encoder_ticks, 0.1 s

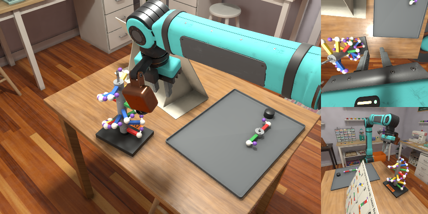R joints -18 -1 94 -14 84 -100, 645 132 1030, 12 -21 -97, -88 -48 0, 31. Camera 107 462 1524, 64 -39 -66, -52 -86 0
1846,2035,3122,1892,3003,916,31

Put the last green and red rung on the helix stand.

1892,1995,3189,1891,2977,922,31
